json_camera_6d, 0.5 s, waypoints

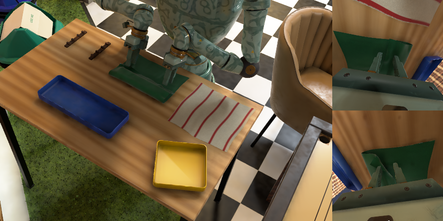R -150 -210 1611, -28 84 46, 48 -29 83, 32. L 8 -122 1548, -30 83 47, -49 29 -82, 32. Base. Camera 1127, 7 -65 -75
{"right": {"position": [-0.150, -0.210, 1.611], "rotation": [-0.829, -0.456, 0.324, 0.483, -0.289, 0.827], "gripper": 0.032}, "left": {"position": [0.008, -0.122, 1.548], "rotation": [0.817, 0.481, -0.320, -0.491, 0.287, -0.823], "gripper": 0.032}, "base": [0.000, 0.000, 0.000]}

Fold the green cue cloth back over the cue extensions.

{"right": {"position": [-0.102, -0.262, 1.656], "rotation": [-0.828, -0.460, 0.321, 0.557, -0.601, 0.574], "gripper": 0.032}, "left": {"position": [0.056, -0.174, 1.595], "rotation": [0.818, 0.476, -0.324, -0.570, 0.593, -0.569], "gripper": 0.032}, "base": [0.000, 0.000, 0.000]}
